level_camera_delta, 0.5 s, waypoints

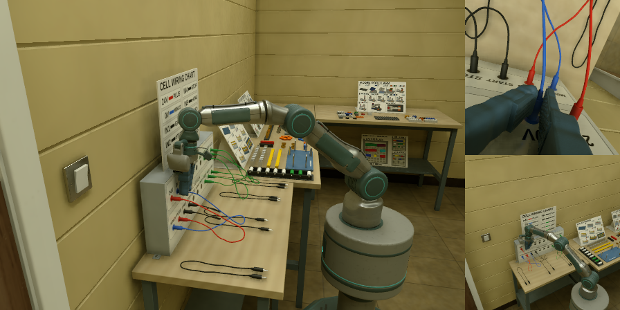R -166 517 1073, -9 98 -16, -19 -17 -97, 9. Base. Camera 716, 0 34 94, 100 0 0

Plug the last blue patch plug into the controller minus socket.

R508486501499495501515 B500500500
